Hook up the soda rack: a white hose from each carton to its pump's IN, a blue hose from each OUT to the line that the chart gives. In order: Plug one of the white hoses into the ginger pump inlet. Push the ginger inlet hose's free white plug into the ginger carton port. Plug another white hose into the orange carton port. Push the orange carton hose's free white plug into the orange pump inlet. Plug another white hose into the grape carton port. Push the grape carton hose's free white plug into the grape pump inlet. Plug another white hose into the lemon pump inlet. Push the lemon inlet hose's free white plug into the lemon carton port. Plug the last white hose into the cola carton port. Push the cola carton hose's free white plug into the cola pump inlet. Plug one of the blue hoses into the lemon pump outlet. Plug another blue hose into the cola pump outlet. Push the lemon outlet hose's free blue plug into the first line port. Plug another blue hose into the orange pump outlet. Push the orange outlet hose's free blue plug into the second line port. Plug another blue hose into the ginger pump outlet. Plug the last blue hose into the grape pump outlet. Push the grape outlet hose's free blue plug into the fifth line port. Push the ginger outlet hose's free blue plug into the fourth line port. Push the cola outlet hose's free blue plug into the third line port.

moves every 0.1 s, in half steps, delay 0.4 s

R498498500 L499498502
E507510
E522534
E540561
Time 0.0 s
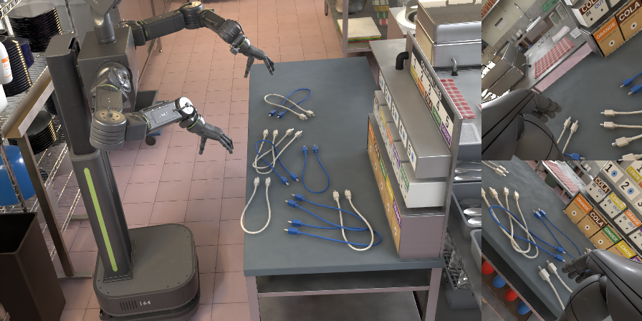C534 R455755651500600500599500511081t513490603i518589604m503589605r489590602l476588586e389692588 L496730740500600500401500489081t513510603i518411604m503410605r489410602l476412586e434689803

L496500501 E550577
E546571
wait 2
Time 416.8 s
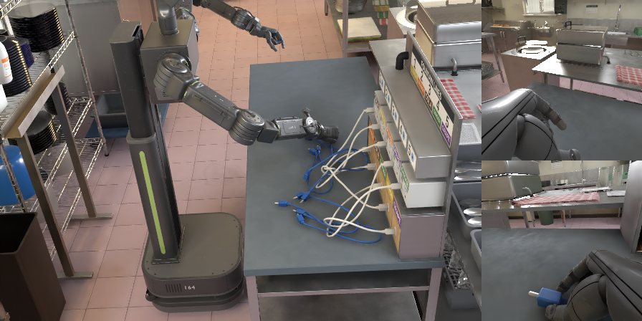C534 R560792722507569572600500491005t512525605i513549606m505537560r492534554l482533548e483733647 L519739820540576449422500437017t513481604i513440605m505463562r492466556l482467550e420682860

hold
Ri506471485m500500498r500500498l500500498
hold
R498492498
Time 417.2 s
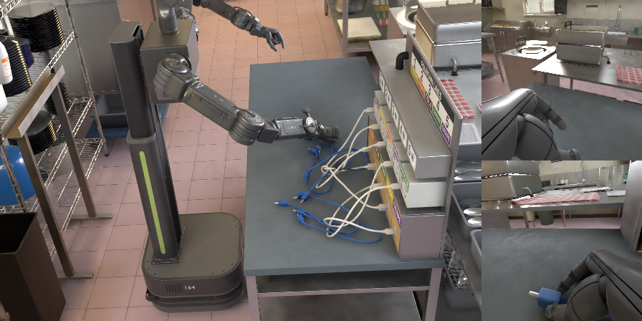C534 R560792722507569572600500491004t513526605i513549606m505537557r492534551l483533546e483733647 L519739820540576449422500437017t513481604i513440605m505463562r492466556l482467550e420682860

R498476500t504530487m500501498r500501499l500501499
R498456498502502500500
R491438491502508504500e498470470
R482430480503514508500
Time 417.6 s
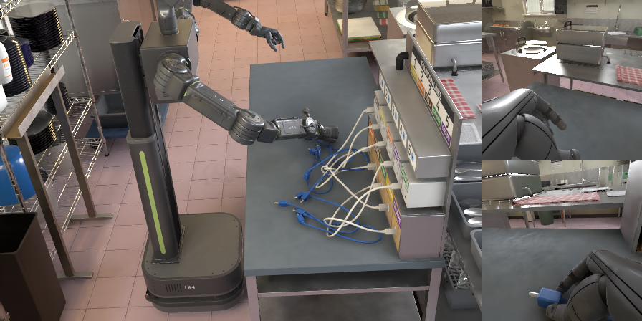C534 R560792722507569572600500491004t512526604i513549606m506537555r492534549l483533544e483733647 L519739820540576449422500437017t513481604i513440605m505463562r492466556l482467550e420682860

R474436467504522514500i506470484r499501499l499501499
R469444459506528515500
R468452453506532519500
R468456449506536519500
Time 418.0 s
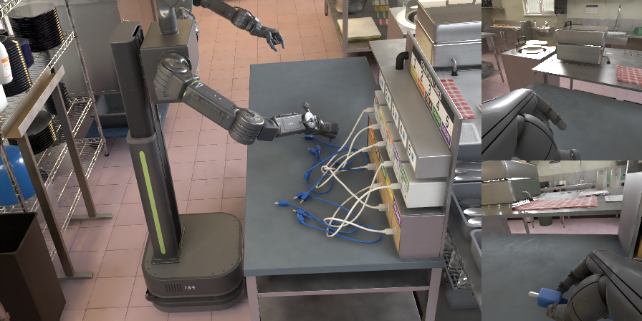C534 R560786722508569572599501489005t512526605i513549606m506538553r492535548l482534543e483731645 L519739820540576449422500437017t513481604i513440605m505463562r492466556l482467550e420682860

R467460445507536521500
R467462443507538521500
R467462441509538521500
R469462439508540519500
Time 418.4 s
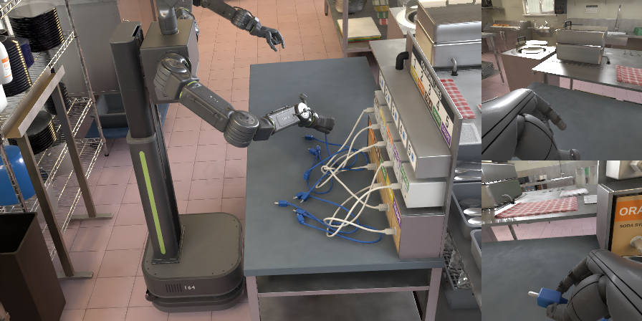C534 R556777716513568572596510474005t512526605i513549606m506538553r491535547l481535543e479728637 L519739820540576449422500437017t513481604i513440605m505463562r492466556l482467550e420682860

R470462437510540519500e473478463
R474460435510540517500
R480458432512540515500
R482458432512542513500
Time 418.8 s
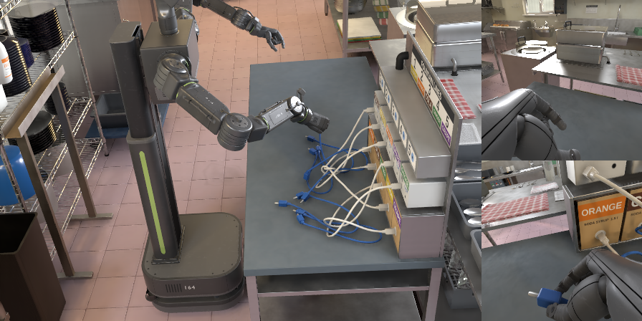C534 R551771707520567571587522455005t512526605i513549606m506538553r491535547l481535543e474727630 L519739820540576449422500437017t513481604i513440605m505463562r492466556l482467550e420682860

R484460429511542511500
R484462429511542511500
R486464429511542511500
R488464429511542511500
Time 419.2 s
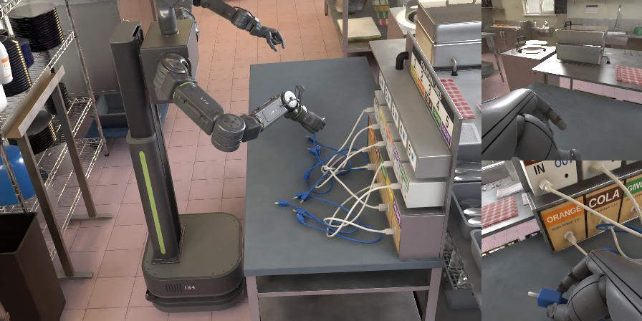C534 R548764697530565570573532439005t512526605i514549606m506538553r491535547l481535543e469723624 L519739820540576449422500437017t513481604i513440605m505463562r492466556l482467550e420682860

R490464429511542511500e477474477
R493464424509542509500
R500464415505542507500
R511464408501542506500
